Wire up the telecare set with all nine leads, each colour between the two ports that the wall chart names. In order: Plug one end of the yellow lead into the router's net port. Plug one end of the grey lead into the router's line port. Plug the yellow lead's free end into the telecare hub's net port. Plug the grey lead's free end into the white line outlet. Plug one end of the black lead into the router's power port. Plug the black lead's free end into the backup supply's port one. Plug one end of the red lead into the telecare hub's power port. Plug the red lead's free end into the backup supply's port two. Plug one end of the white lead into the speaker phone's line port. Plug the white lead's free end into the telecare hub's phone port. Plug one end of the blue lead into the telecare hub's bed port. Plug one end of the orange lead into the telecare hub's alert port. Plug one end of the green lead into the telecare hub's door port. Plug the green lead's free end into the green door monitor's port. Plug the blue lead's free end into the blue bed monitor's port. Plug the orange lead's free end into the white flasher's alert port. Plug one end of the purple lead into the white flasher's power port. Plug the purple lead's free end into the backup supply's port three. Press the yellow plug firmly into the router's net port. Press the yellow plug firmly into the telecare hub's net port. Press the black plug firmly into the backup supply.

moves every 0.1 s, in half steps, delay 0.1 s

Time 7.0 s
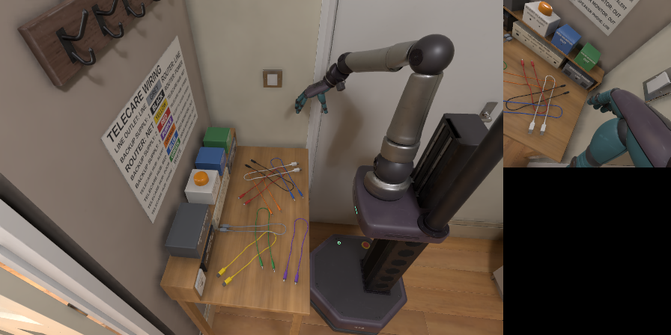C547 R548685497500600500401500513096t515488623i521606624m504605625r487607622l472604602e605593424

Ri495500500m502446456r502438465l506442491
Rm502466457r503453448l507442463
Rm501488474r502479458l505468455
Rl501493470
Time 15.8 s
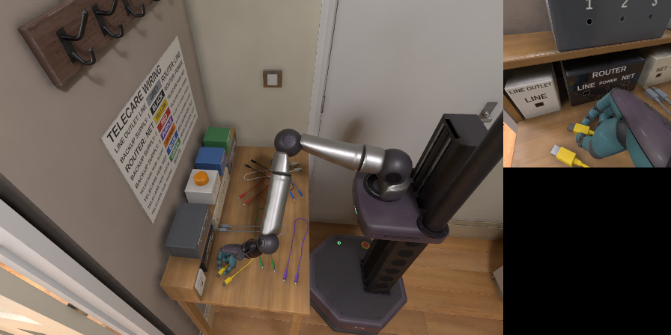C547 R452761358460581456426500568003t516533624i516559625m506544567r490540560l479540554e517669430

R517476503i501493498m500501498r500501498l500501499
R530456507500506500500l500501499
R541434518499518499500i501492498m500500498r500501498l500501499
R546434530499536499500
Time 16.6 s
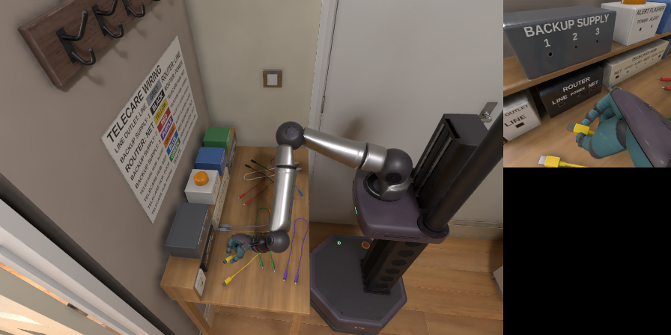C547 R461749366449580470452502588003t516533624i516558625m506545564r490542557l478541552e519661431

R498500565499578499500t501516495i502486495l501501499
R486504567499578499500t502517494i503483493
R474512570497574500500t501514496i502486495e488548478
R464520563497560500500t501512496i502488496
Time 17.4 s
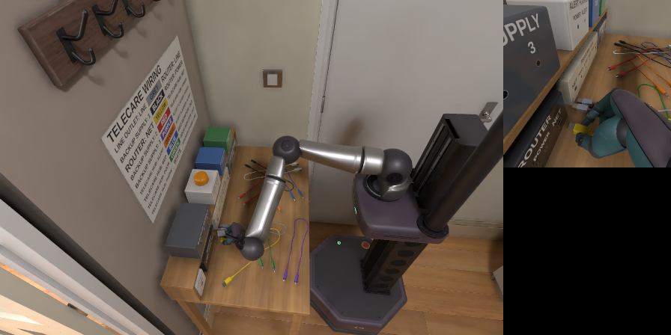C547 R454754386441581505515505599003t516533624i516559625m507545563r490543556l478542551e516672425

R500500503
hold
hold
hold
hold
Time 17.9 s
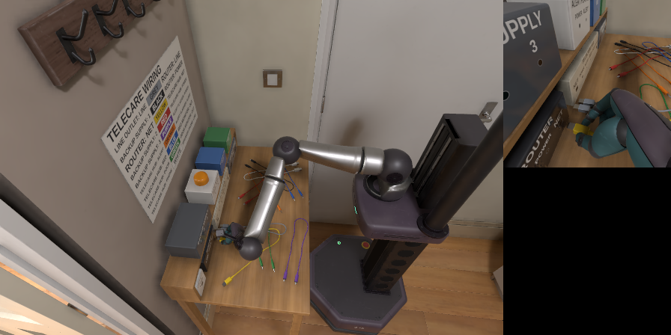C547 R453754386441581505515505599003t516533624i516559625m507545564r489543556l478541551e516672425

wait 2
R494498503509498503500
R487496504514496505500
R485496505514496505500
R485496505
R489498503
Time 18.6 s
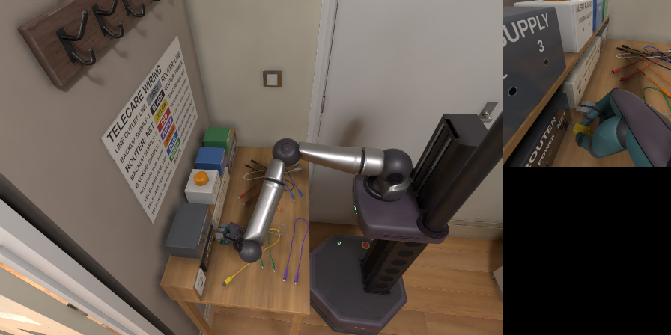C547 R451754387440579509514499599003t516533624i516559625m507545564r489543556l478541551e515672422

R492498503
R494498503
R497498503
hold
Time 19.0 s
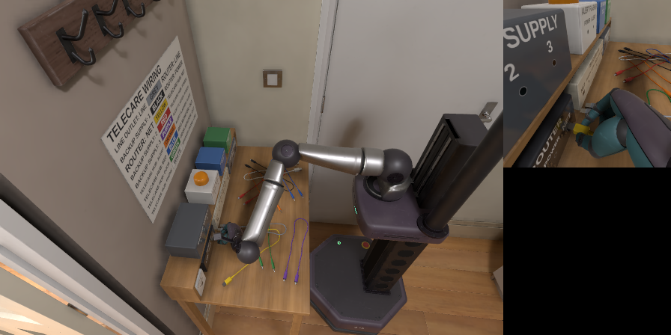C547 R449754387439579510513498599003t516533624i516559625m507545564r489543556l478541551e515673421

hold
hold
R496498501t500509498i502491497r500500501
R493498502t500514495i502486494
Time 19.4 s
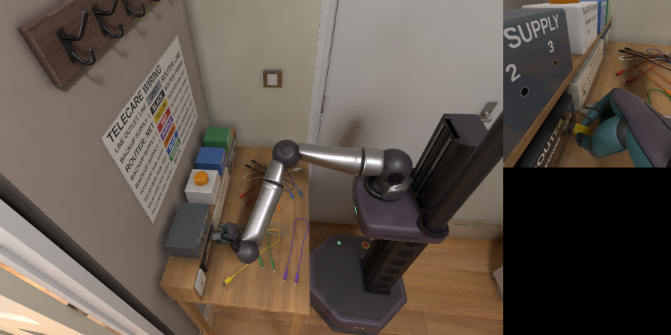C547 R449754387439579510513498599003t516533624i516559626m507545564r489543556l478541552e515673421

R489498500t501516495i503484494
R487498502t502519493i503481492m500500499r500500499
R484498502t503522492i504477491l500501499
R484498502t504525490i505474488
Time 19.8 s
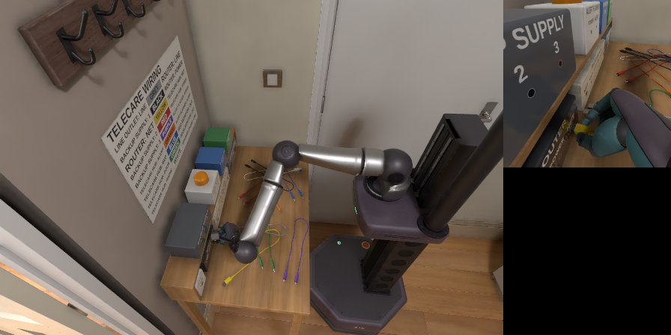C547 R447754387439579510514498599002t515535624i516559625m507545563r490543557l478541552e515673420

R483498500t505527488i506471486
R482498502t506530486i506468482
Rt506531485i507466481
hold
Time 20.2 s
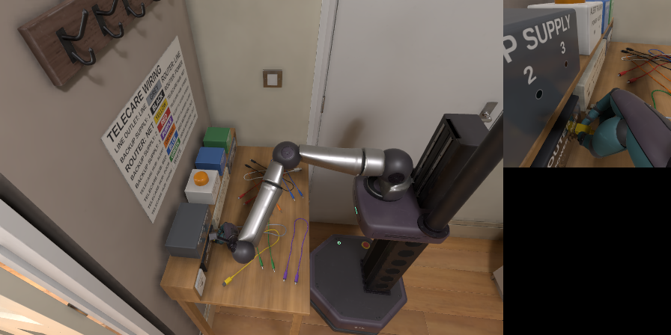C547 R445754388440579510514498599001t514536624i516559625m507545563r490543556l478542551e515674420

R492498500i507467482
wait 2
R497498500
R500498500t505523490i505474488
R500498500t502508497i502491497
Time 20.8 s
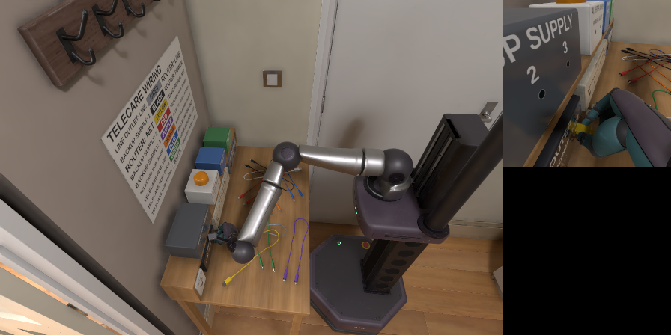C547 R445754387440579510514498599001t514536624i516559625m507545563r490543556l478542551e515674419

Rt500499500i500501500
Rt500497500i500503500
Rt499495500i499504500
Rt500491500i499508499m500499505r500498503l501498502
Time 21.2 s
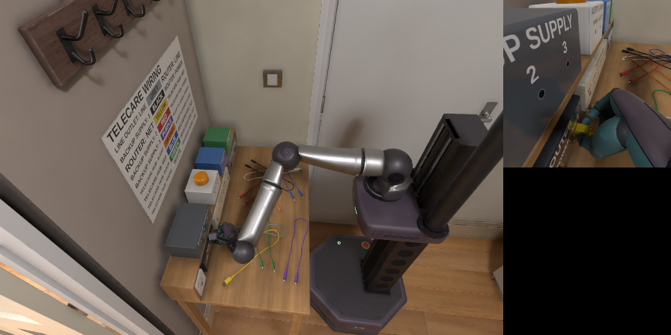C547 R445754387439579510514498599004t514534624i516562626m507545563r490543556l478542551e515674419

Rt501493501m500499504r500498506l501497504
Ri500503500m500499508r500499504l501499504
R504496501r500500502l500499503
R513486501m500501504r500500502l500500502
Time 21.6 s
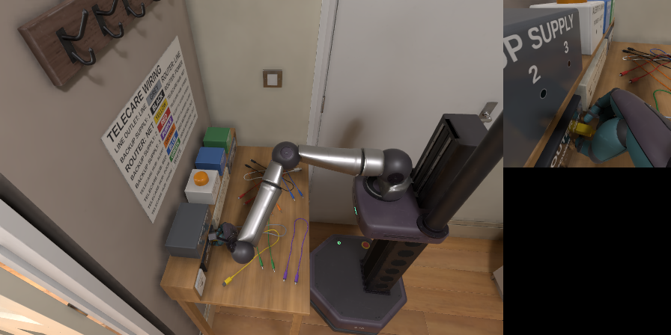C547 R445754387439579510513498599015t514526624i515569625m507543568r490541561l478540554e515673419

R524474504m500500502
R546464525497498494500m500500502r500500502l501500502
R560462553497494489500r500500502
R564470584495490485500m499500502r500500502l501500502e532454605
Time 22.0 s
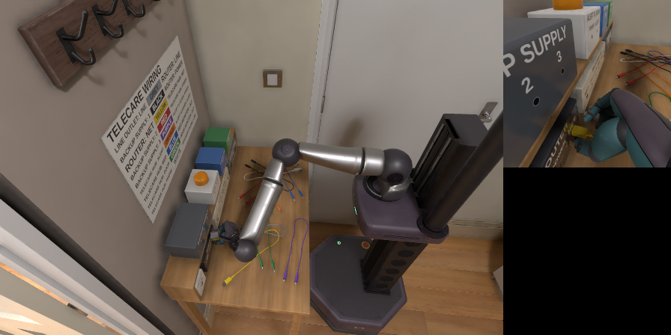C547 R448751388440579509513498599015t515525625i515568625m507543572r490541563l478539557e515670422

R553488598495488482500r500500502
R534508586495490482500l500500502
R517520561r500499501
R508518532r500499501
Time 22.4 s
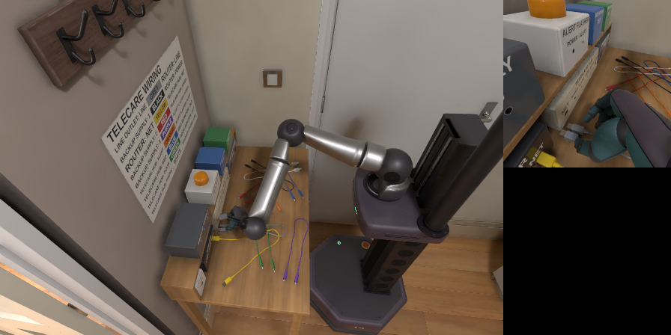C547 R457748402447585504507500600015t515525625i515568625m506543574r490541565l479539559e521663439

hold
R503502506499500499500
hold
hold
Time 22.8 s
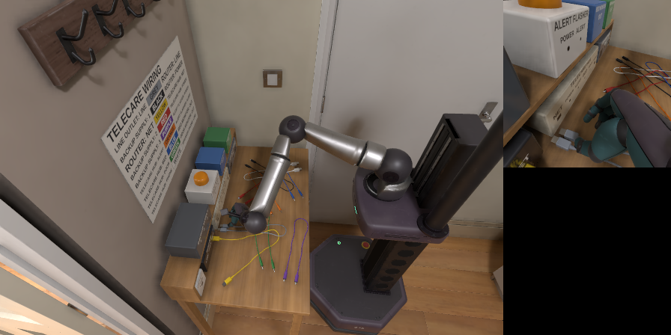C547 R458751406449586503506500600015t515525625i515568625m506543574r490540566l478539560e522664442

hold
R494510503t500506500i500496500
R486522503500498500500
R480532503t500506500i500495500
